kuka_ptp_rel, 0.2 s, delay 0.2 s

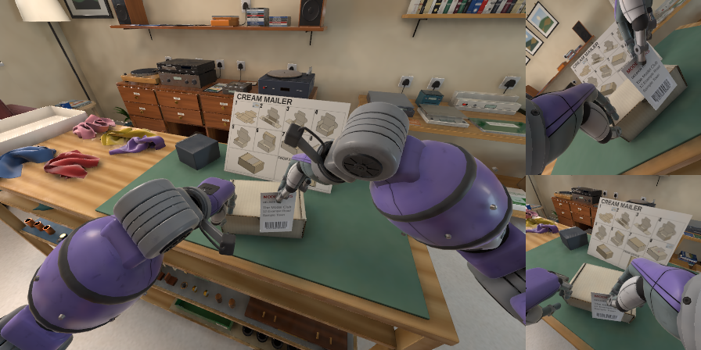R joints 83 35 -45 126 49 -96 84, 486 -37 1000, -5 45 -89, 98 -13 -11, 0, tips 15 43 124, 17 53 125, 6 45 63, -10 42 56. L joints 61 30 -38 136 16 -97 36, 480 85 947, 26 3 -97, -93 27 -24, 12, tips 15 -34 124, 21 -61 125, 4 -61 125, -12 -63 122. Torso joints 401. Base. Head 0 38. Camera 183 0 1293, 79 0 -62, 0 -100 0

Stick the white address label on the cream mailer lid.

R: PTP_REL {A1 3.90, A2 -0.93, A3 0.33, A4 -4.52, A5 5.62, A6 -1.81, A7 0.08}
R: GRIP(0.1)
L: PTP_REL {A1 8.72, A2 0.17, A3 -1.93, A4 -10.58, A5 15.27, A6 -1.34, A7 3.05}
L: GRIP(15.6)
